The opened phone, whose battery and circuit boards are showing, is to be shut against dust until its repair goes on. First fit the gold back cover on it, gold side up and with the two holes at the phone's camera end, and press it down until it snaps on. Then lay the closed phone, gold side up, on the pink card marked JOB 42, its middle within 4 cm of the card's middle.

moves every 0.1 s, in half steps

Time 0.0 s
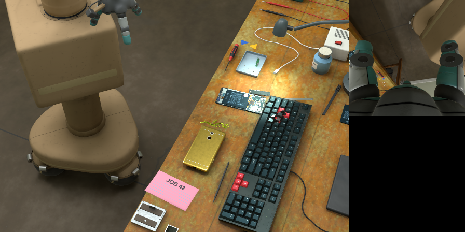C548 R455714532500600500465500594133t500420620i570540620m430540620e394603595

hold
R502500499t500504500i497498500m503498500
R502500496500502500500t500504502i496498502m504498502
R506500491500504500500t500510504i486492505m514492505
R509502489500506500500t500501499i499499499m501499499
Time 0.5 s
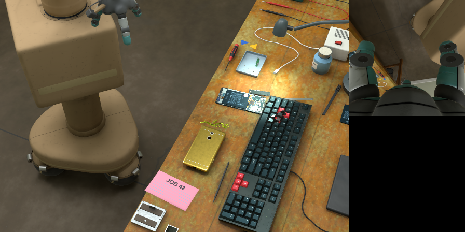C548 R455714531500600500466500594130t500424621i565538622m435538622e395603594

R515502483500508500500t500503501i495497502m505497502
R519504478500510500500t500510502i486492503m514492503
R522504473500512500500t500498498i503502497m497502497
R525504469500514500500t500501500i498499500m502499500
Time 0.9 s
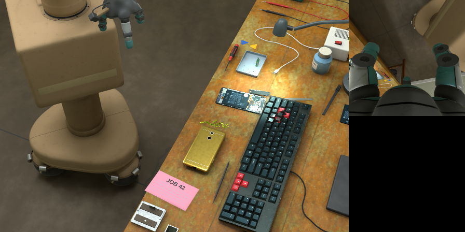C548 R459715527500600500472500596111t500431623i556532624m444532624e400603589

R528504464500516500500t500507501i490494501m510494501
R531508460500520500500t500497499i504502498m496502498
R536508456500522500500t500502500i497498500m503498500
R539508454500524500500t500492497i511507496m489507496
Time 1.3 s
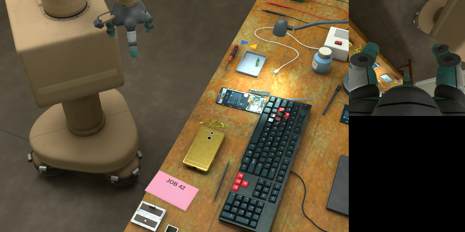C548 R465717519500600500486500599113t500430622i556533623m444533623e407603581

R541508450499524498500
R542510447499526498500
R542510445500528500500
R544512443500530500500
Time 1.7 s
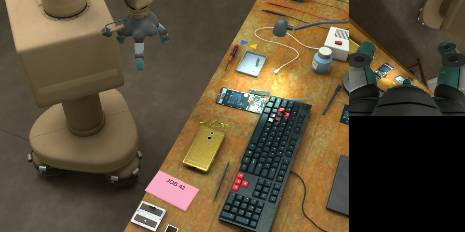C548 R473719508500600500504500600128t500425620i564537620m436537620e416606571

R545512442498532501500
R545514442498532501500
R545516442499534498500
R547516441499536498500
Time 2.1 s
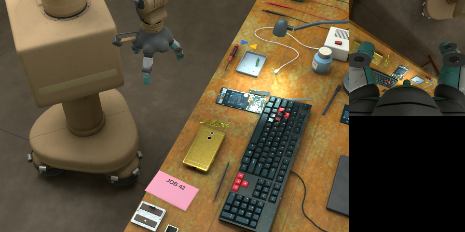C548 R483722496500600500527500596129t500425620i565537620m435537620e425611561

R547516441499536498500
R547518441500536500500
R544518443500538500500
R543518446500540500500
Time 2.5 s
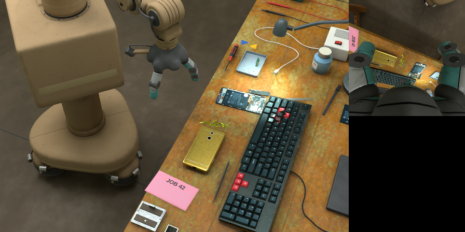C548 R492725484500600501552500586129t500425620i565537620m435537620e433617551

R543520449499540498500
R543520449499538498500
R538520450500538500500
R535520452500540500500
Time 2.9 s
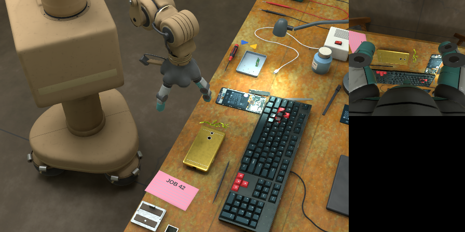C548 R501730473500600501574500568129t500425620i565537620m435537620e440626543

R534522455497540499500
R532522459497538499500
R530522462500538500500
R528522464500538500500
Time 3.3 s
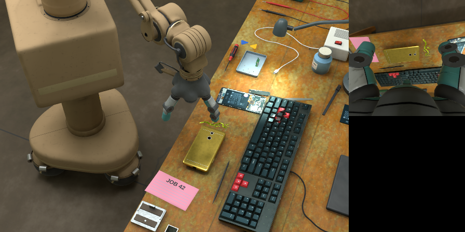C548 R508734465500600500590500544129t500425620i565537620m435537620e445634537

R528522466499538498500
R526522470499536498500
R522520473500534500500
R519520475500534500500
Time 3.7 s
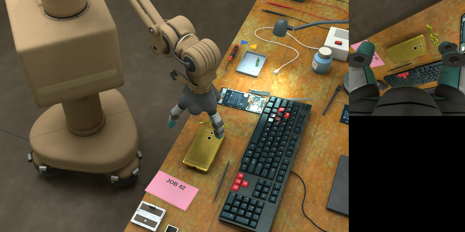C548 R513739458500600500598500520129t500425620i565537620m435537620e449642532

R517522479500534500500
R515522480499532498500
R513520484499530498500
R511518485500528500500
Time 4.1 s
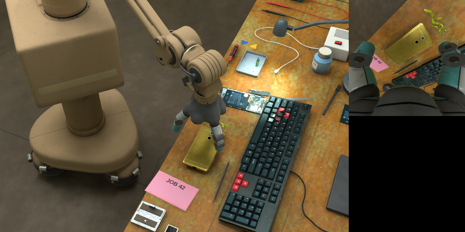C548 R516743454500600500600500496129t500425620i565537620m435537620e452649529

R509518489500528500500
R509518489500526500500
R508516490500524500500
R506512491500520500500
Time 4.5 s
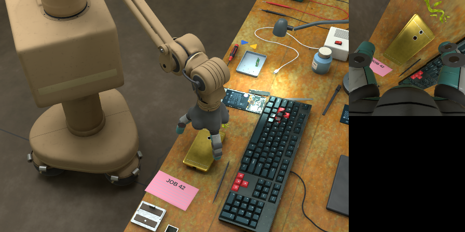C548 R518747451500600501597500477129t500425620i565537620m435537620e453654527

R504512495500520500500
R502512496499518498500
R502510496500516500500
R502508496500512500500
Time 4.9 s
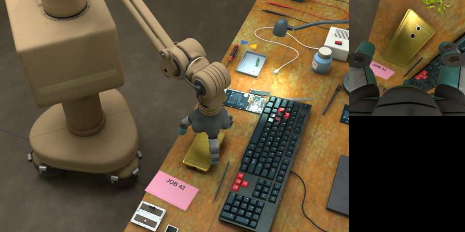C548 R519750450500600500594500465129t500425620i565537620m435537620e454656526

R503506498500510500500
R502506499500508500500
R500504500500506500500
R500502500500504500500
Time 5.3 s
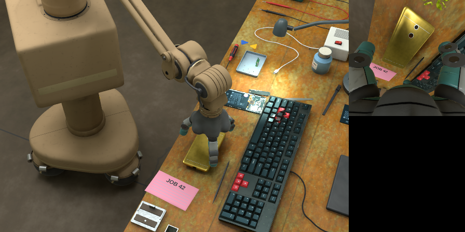C548 R519751450500600500591500459129t500425620i565537620m435537620e455658525

hold
hold
R500500500
R500502500
R500504500
